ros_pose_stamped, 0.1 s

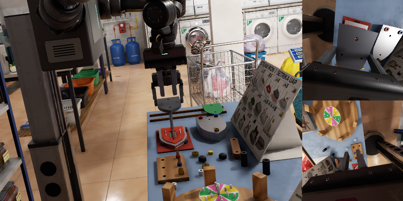R 360 -401 326, 0 0 -100, -100 0 0, 22. L 372 39 164, 0 0 -100, 100 0 0, 94. Base. Camera 329 -1345 582, -2 96 -28, 99 -2 -12
right_pose: {position: {x: 0.3605, y: -0.4013, z: 0.3261}, orientation: {x: -0.708, y: 0.706, z: 0.002, w: 0.000}}
right_gripper: {position: 0.0224}
left_pose: {position: {x: 0.3721, y: 0.0390, z: 0.1636}, orientation: {x: -0.707, y: -0.708, z: -0.001, w: 0.000}}
left_gripper: {position: 0.0940}
base: {forward: 0.0000, left: 0.0000, turn_left: 0.000}

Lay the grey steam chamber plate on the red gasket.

right_pose: {position: {x: 0.3605, y: -0.4006, z: 0.3263}, orientation: {x: -0.708, y: 0.706, z: 0.002, w: 0.000}}
left_pose: {position: {x: 0.3722, y: 0.0388, z: 0.1595}, orientation: {x: -0.707, y: -0.708, z: 0.000, w: 0.000}}
left_gripper: {position: 0.0824}
